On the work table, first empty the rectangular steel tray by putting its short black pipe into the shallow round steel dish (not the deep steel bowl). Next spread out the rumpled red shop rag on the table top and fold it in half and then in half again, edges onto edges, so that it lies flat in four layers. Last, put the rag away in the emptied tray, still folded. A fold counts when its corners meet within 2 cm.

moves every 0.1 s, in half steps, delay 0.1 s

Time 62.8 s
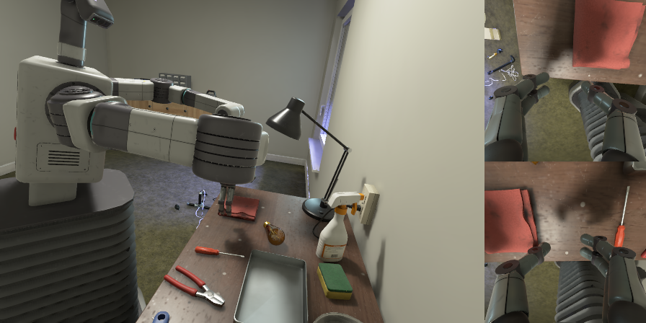C520 R495611441502600500483500401045t500468645i512531646m488531646e493530349 L489603501507600498483500401049t500534645i512468647m488468647e406534550

R524512571498500489500 L464474605
R526512573498500487500e525496588 L462474601
R526512573498500487500 L463474597
R520508560500500488500 L470480580
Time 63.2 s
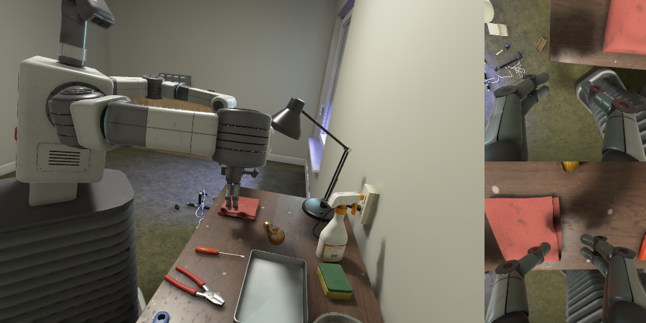C520 R501614456509600498483499401045t500468645i512531646m488531646e498530364 L482598523507600498483499401049t500534645i512468647m488468647e393533561

R513506543499500492500 L480484557
R506502521501500494500 L487490530
R501500508 L492492511
hold
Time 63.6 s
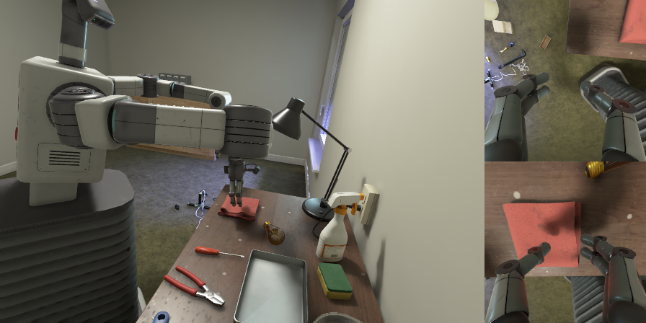C520 R504616464514599497483500401045t500468645i512531646m488531646e500530375 L478596534507600498483499401049t500534645i512468647m488468647e386532566

hold
hold
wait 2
R500498498
hold
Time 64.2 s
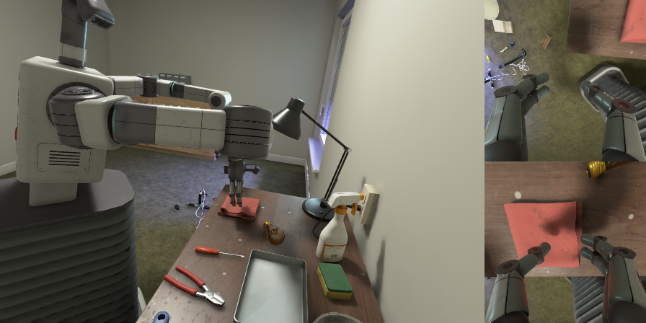C520 R504616464514599498483500401045t500468645i512531646m488531646e500530375 L478596534507600498484499401049t500534645i512468647m488468647e385532566

hold
L498498500
hold
Rt500502500i500498500m500498500
R498500500500500502500t500505500i500495500m500495500
R500504498499500504500
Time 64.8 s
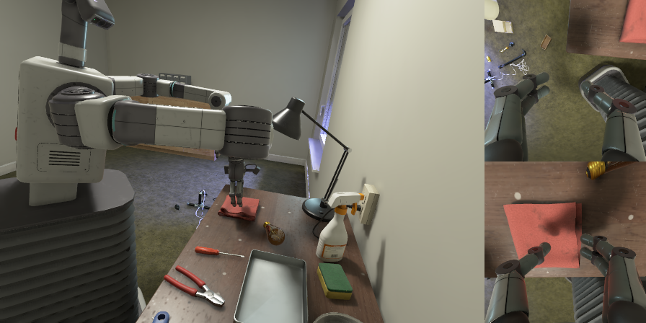C520 R504616464514599498483500401043t500469645i512530646m488530646e500530375 L478596533507600498483499401049t500534645i512468647m488468647e386532566

R500510498501500508500t500505500i500495500m500495500
R500514500502500511500t500501500i500500501m500499500
R502518500504500511500t500507498i500495499m500495499
R504518501504500511500t500502500i500498500m500498500
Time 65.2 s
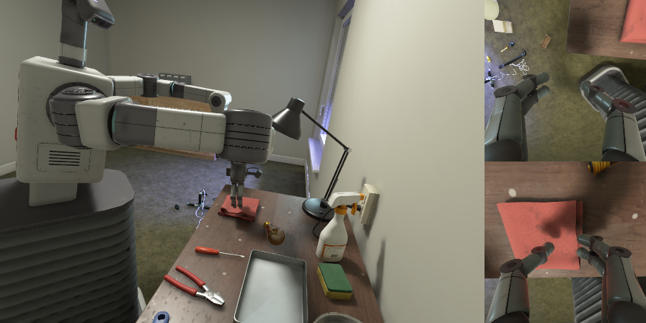C520 R504619464508600498483500401034t500474645i512526647m488525646e500532375 L478596533507600498483499401049t500534645i512468647m488468647e386532566

R502520498502500511500t500505499i500495499m500496499
R502520498503500509500t500511497i500490498m500491498
R500522500501500504500t500498501i500500501m500500501
R498522500i500502501
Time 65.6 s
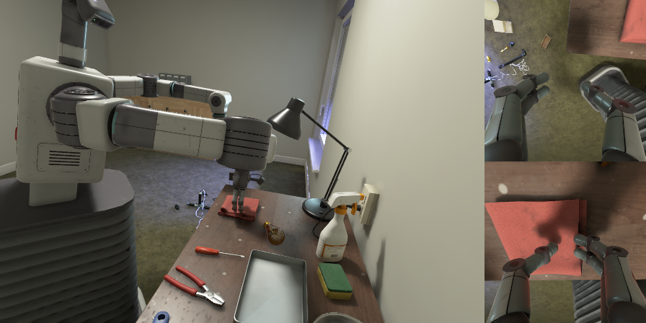C520 R505625464501600500483500401018t500483643i512518646m488519645e500536374 L478596533507600498483499401049t500534645i512468647m488468647e386532566

R496518499500500500500t500493502i500505501
R498512500
hold
Rt500497501i500503501m500503500
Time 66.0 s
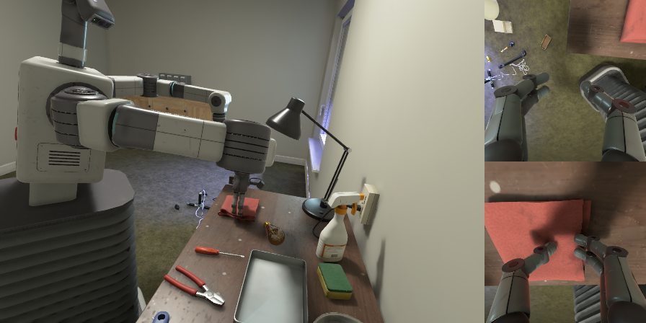C520 R505627464501600500483500401026t500478645i512521646m488521646e500538375 L478596533507600498483499401049t500534645i512468647m488468647e386532566

Ri500503501
Rt500496501
Rt500500501i500499501m500499501
Rt500503501i500496501m500497501
Rt500504501m500497501
Rt500505500i500495500m500496500
Rt500506500i500494500m500495500
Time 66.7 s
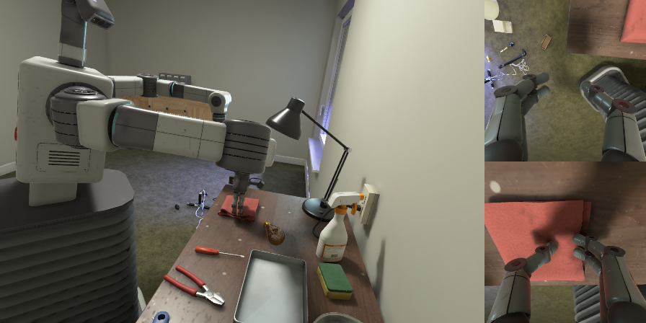C520 R505627464501600500483500401021t500481646i512518647m488519647e500538375 L478596533507600498483499401049t500534645i512468647m488468647e386532566

Rt500506500i500494500m500495500
Rt500506500i500494500m500495500
Rt500507499i500494499m500495500
Rt500507499i500493499m500494500
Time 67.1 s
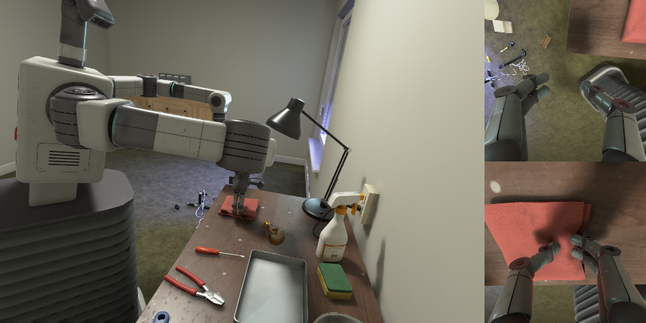C520 R505627464501600500483500401013t500485647i512514647m488516647e500538375 L478596533507600498483499401049t500534645i512468647m488468647e386532566

Rt500502499i500493499m500494499
Ri500493499m500493499
Ri500493499m500493499
Ri500493499m500493499
Ri500498499m500493499
Rt500503499i500496499m500497499
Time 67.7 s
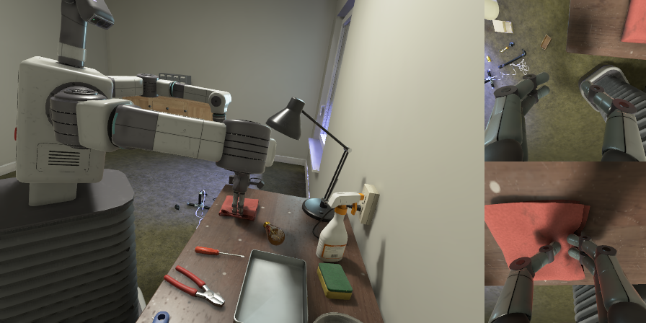C520 R505627464501600500483500401009t500484646i512510648m488511648e500538375 L478596533507600498483499401049t500534645i512468647m488468647e386532566

Rt500514494i500488495m500489495
Rt500524488i500480491m500482491
Rt500530483i500475487m500477488
Rt500527484
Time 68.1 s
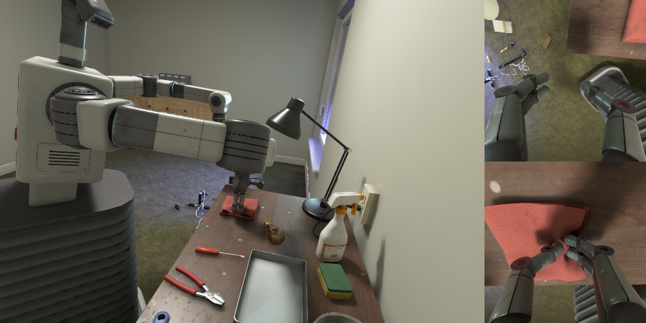C520 R505627464501600500483500401001t500489644i512506646m488509646e500538375 L478596533507600498483499401049t500534645i512468647m488468647e386532566

Rt500525485i500479488
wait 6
R498494500500500498500
R498486500499500496500
R496470499497500491500
R496456499498500487500
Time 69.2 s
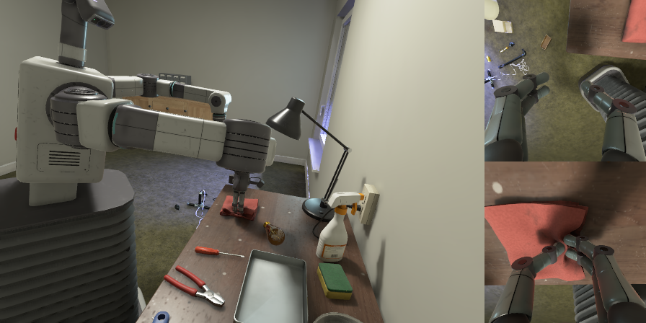C520 R505626464503600500483500401000t500491644i512506646m488507646e500536375 L478596533507600498483499401049t500534645i512468647m488468647e386532566

R496448499498500486500e501468508
R496450499496500487500
R496462499498500489500
R498474500499500494500
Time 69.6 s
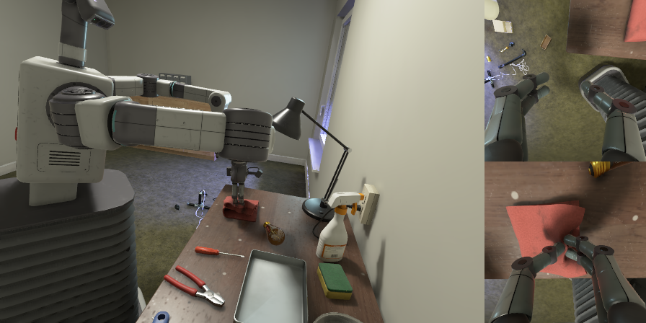C520 R505616464512599498483500401000t500491644i512506646m488507646e500530375 L478596533507600498483499401049t500534645i512468647m488468647e386532566

hold
hold
hold
hold
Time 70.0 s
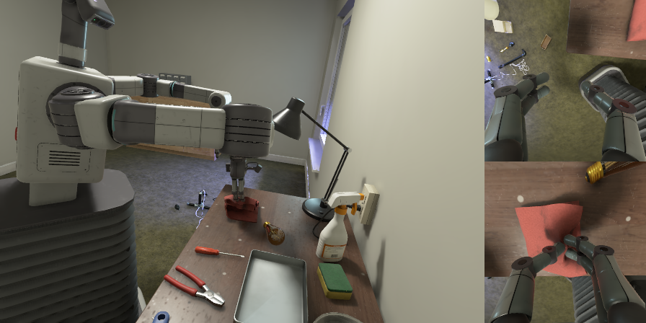C520 R505614464514599498483500401000t500491644i512506646m488507646e500529375 L478596533507600498483499401049t500534645i512468647m488468647e386532566

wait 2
R498506498500500502500
R499520496501500506500
R499536492504500513500
R500544488503500517500
R500538490504500515500
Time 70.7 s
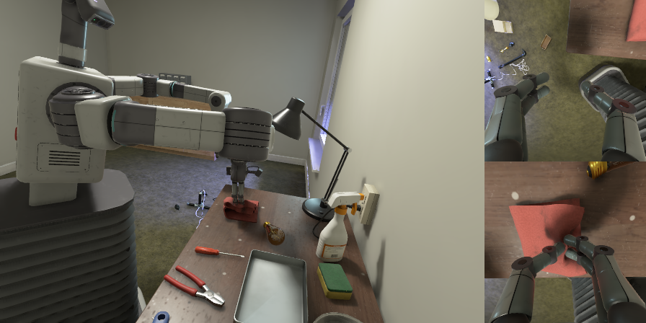C520 R505619463509600498483500401000t500491644i512506646m488507646e500532374 L478596534507600498483499401049t500534645i512468647m488468647e386532566

R499528492502500511500
R499512496
hold
R498498500
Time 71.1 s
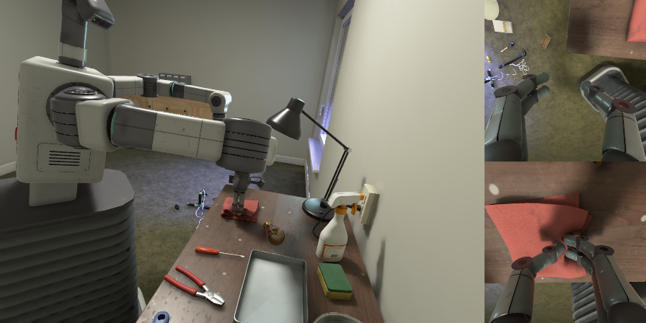C520 R505625462501600500483500401000t500491644i512506646m488507646e500536373 L478596533507600498483499401049t500534645i512468647m488468647e386532566

hold
Rt500523486i500480489
Rt500513492i500490494m500490494
Rt500493500i500510500m500510500
Rt500478502i500523501m500523501
Rt500475503i500526501m500525501
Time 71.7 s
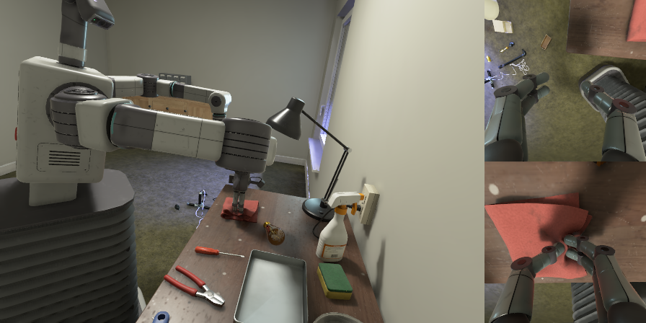C520 R505625462501600500483500401001t500490643i512507646m488509646e500536373 L478596533507600498483499401049t500534645i512468647m488468647e386532566

Rt500476502
Rt500484500i500509500m500508500
Rt500497500m500502500
Rt500503500
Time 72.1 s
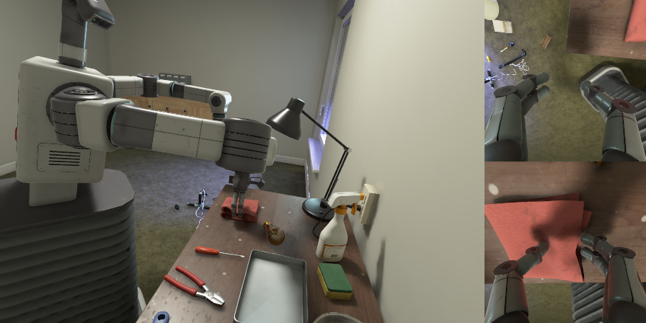C520 R505625462501600500483500401054t500461645i512532647m488533647e500536373 L478596533507600498483499401049t500534645i512468647m488468647e386532566

Rt500505500
hold
Rt500502500
hold
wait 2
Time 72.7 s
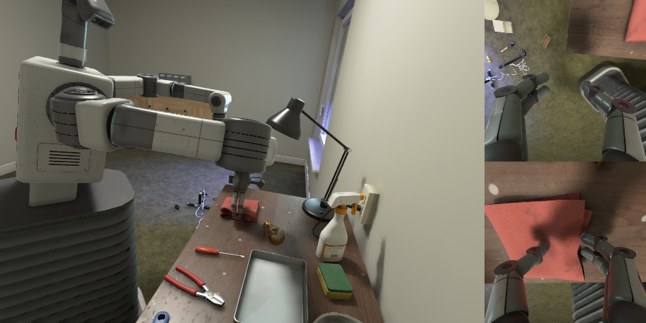C520 R505625462501600500483500401048t500467646i512532647m488533647e500536373 L478596533507600498483499401049t500534645i512468647m488468647e386532566

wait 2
R498494502
R500488502
R499478504
R499472504
R499474506
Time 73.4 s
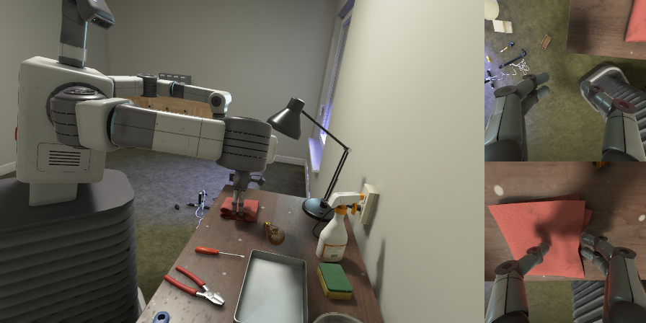C520 R505623462501600500483500401048t500467646i512532647m488533647e500536373 L478596533507600498483499401049t500534645i512468647m488468647e386532566

R499480504
R498488502
hold
hold
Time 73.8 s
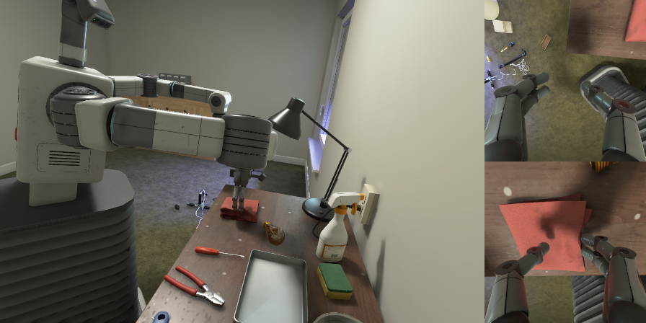C520 R505620463501600500483500401048t500467646i512532647m488533647e500534373 L478596533507600498483499401049t500534645i512468647m488468647e386532566

hold
Rt500505500i500495500m500495500
R498498500t500511500i500489500m500489500
R498502498t500512500i500488500m500487500
R498504498t500507498i500494498m500494498
R496504497t500501500i500498500m500498500
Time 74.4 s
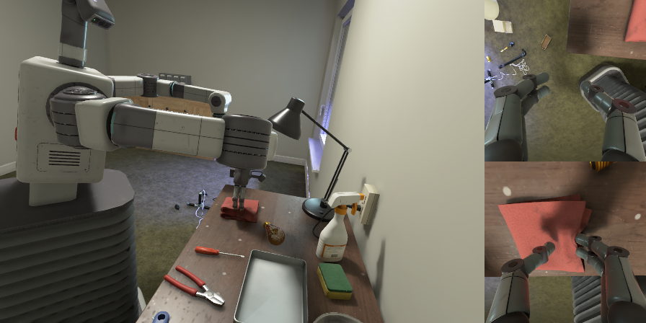C520 R505620463501600500483500401028t500477646i512522647m488522647e500535373 L478596533507600498483499401049t500534645i512468647m488468647e386532566

R496504499t500503499i500498499m500497499
R496504499t500513496i500490497m500489497
R496504499t500501500i500499500m500499500
R496506497t500503500i500497500m500497500
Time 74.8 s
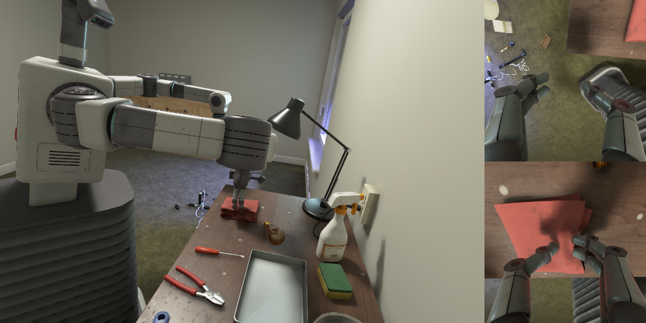C520 R505622463501600500483500401015t500485643i512517645m488516645e500535373 L478596533507600498483499401049t500534645i512468647m488468647e386532566

R496510497t500505499i500496500m500496500
R498516500t500506498i500495499m500495499
R498520500t500504499
R498518500t500500501i500499500m500499500
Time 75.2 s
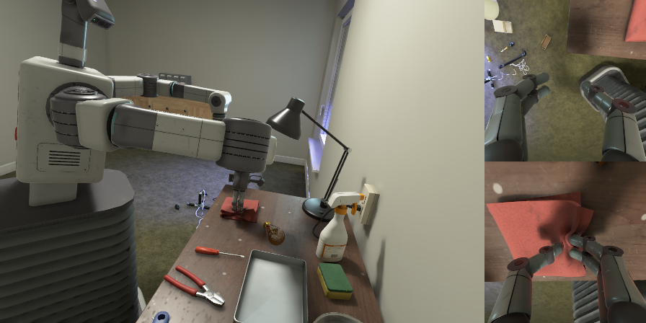C520 R505625463501600500483500401008t500488642i512514645m488513645e500536373 L478596533507600498483499401049t500534645i512468647m488468647e386532566

R498512500t500498502i500501501m500501501
R498508500t500497502
R498504498
hold
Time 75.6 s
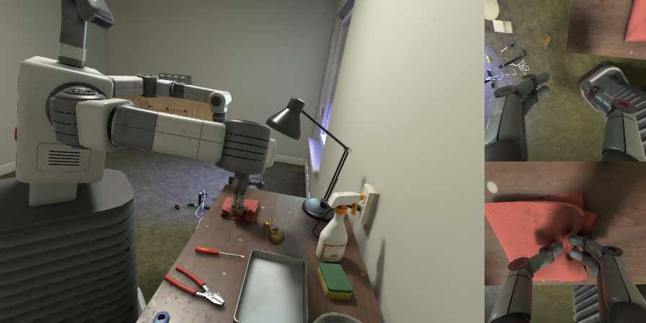C520 R505627463501600500483500401010t500487644i512514645m488514645e500538374 L478596533507600498483499401049t500534645i512468647m488468647e386532566

Rt500497501i500501501
Rt500499500i500499500m500499500
Rt500508497i500493498m500493498
Rt500518492i500485494m500485494
Rt500523487i500481491m500481491
Rt500520489i500483492m500482492
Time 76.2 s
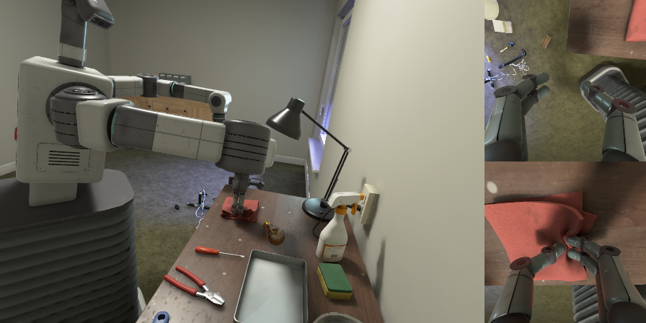C520 R505627463501600500483500401000t500494641i512509644m488509644e500538374 L478596533507600498483499401049t500534645i512468647m488468647e386532566

Rt500518490i500484493
hold
Ri500484493m500483492
Rt500518490
Ri500484492
R498494498
R500486498i500483492
R505478495m500483492e500488498
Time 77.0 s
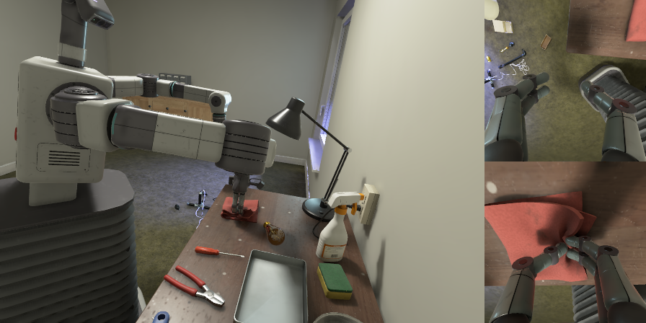C520 R505627462501600500483500401000t500495641i512508644m488508644e500537373 L478596533507600498483499401049t500534645i512468647m488468647e386532566

R509474493e499486496 Le505494497
R512478492t500518489m500483492
R509484493t500519489
R505492495m500483492
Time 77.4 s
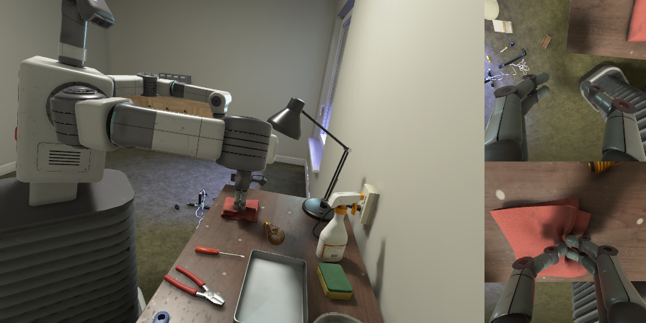C520 R507623461501600500483500401000t500495641i512508644m488508644e499535372 L478596534507600498483499401049t500534645i512468647m488468647e386531566

Ri500483492
R498496500
Ri500482491m500482491
hold
hold
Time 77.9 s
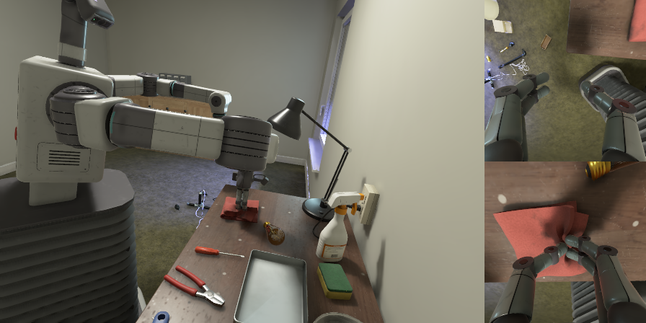C520 R508622461501600500483500401000t500495642i512508645m488508645e499535371 L478596533507600498483499401049t500534645i512468647m488468647e386531566

Rt500516491i500486493m500486493
Rt500499499i500501499m500501499
Rt500480503i500518501m500518501
Rt500473504i500523502m500524502
Rt500473504i500523502m500523502
Rt500486501i500512501m500512501
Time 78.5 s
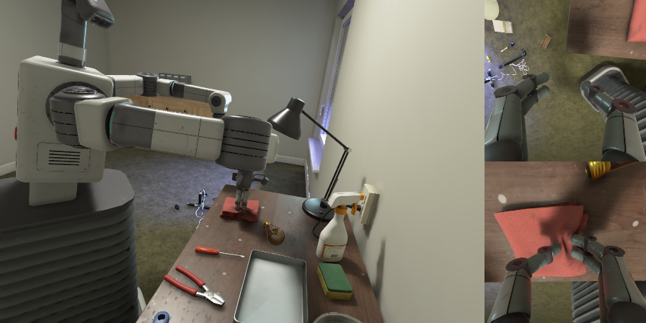C520 R508622461501600500483500401024t500480644i512521646m488521646e499535371 L478596533507600498483499401049t500534645i512468647m488468647e386531566

Rt500496500m500504500
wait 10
R498496500
R495492503
R493486507
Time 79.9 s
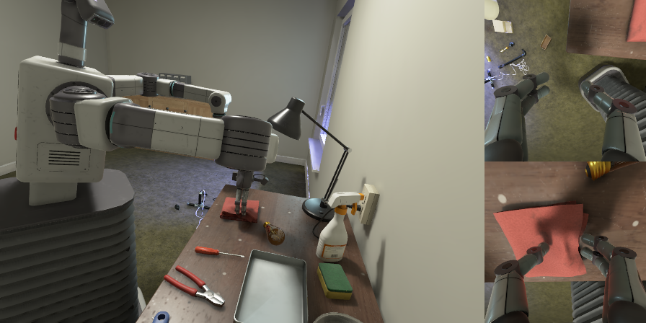C520 R508622461501600500483500401048t500467646i512532647m488532647e499535372 L478596533507600498483499401049t500534645i512468647m488468647e386531566

R490482508
R491482507
R493488505
hold
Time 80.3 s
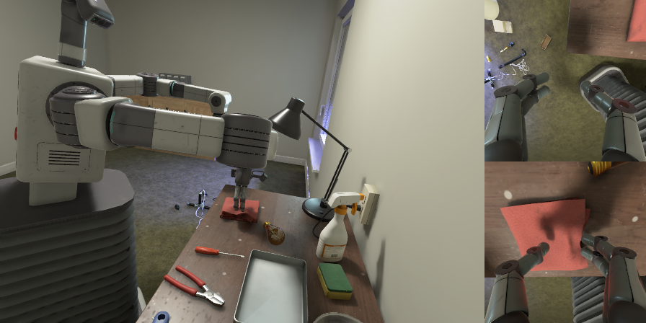C520 R506619463501600500483500401048t500467646i512532647m488532647e500534372 L478596533507600498483499401049t500534645i512468647m488468647e386531566

hold
hold
R502498498t500506500i500494500m500494500
R505498497t500511500i500489500m500489500
R509500495t500512500i500488500m500488500
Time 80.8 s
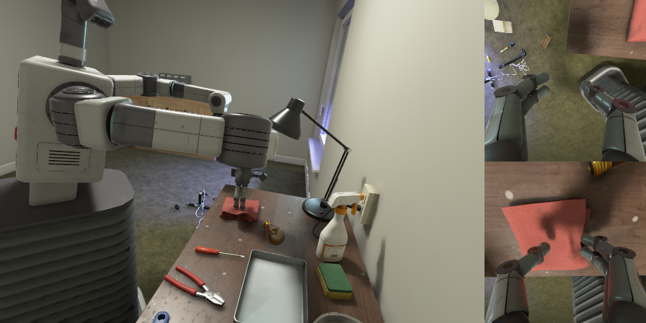C520 R507619463501600500483500401039t500472646i512528647m488527647e500534372 L478596533507600498483499401049t500534645i512468647m488468647e386531566

R511502494t500511500i500488500m500489500
R515504493t500507498i500494499m500494499
R515504493500498500500t500502500i500498500m500498500
R515504493t500504499i500497499m500497499
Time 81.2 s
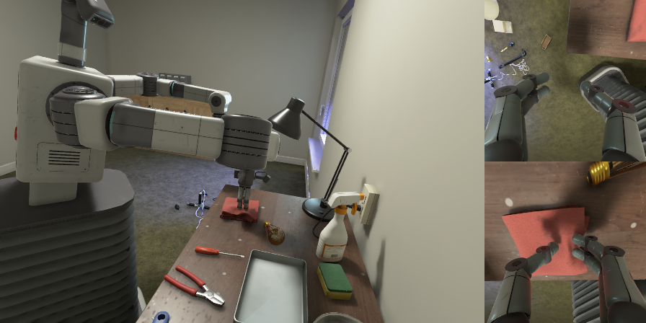C520 R510620461501600500484500401018t500482645i512518646m488518646e499535372 L478596533507600498483499401049t500534645i512468647m488468647e386531566

R515504493t500512496i500490497m500491497
R517504493t500501500i500498500m500499500
R517504493500498500500t500507497i500494498m500494498
R515506494t500494503i500504502m500503502
